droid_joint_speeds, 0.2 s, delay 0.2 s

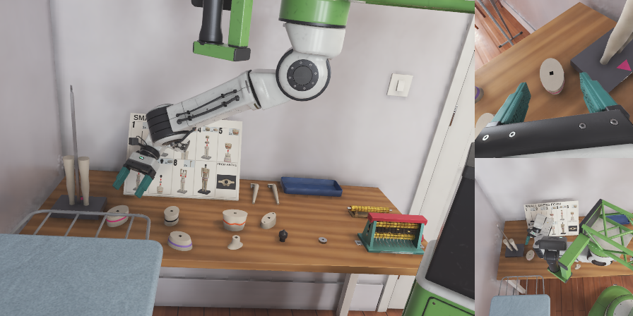R joints -23 62 111 73 131 111 -159, 846 48 90, -10 76 -64, 99 13 0, 81. Torso joints 459. Base. Camera -2 776 683, 48 -79 -38, -82 -56 10

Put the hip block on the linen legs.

[-0.02, -0.02, 0.04, -0.04, 0.02, -0.06, 0.01, 0.14, 0.000, 0.000, 0.000, 0.00]
